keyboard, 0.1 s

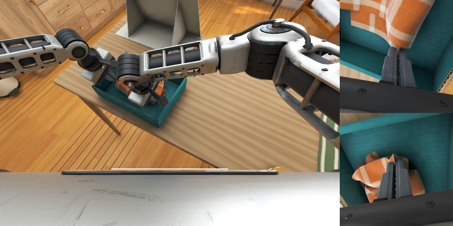R -62 464 300, 14 96 25, -47 29 -84, 2. L -225 465 388, 14 96 25, -47 29 -83, 2. Base. Head 0 63. Camera 521, 0 89 45, 100 0 0

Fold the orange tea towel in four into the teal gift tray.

R> a2 f5 s4 i1 z2 L> a2 f5 s4 i1 x2
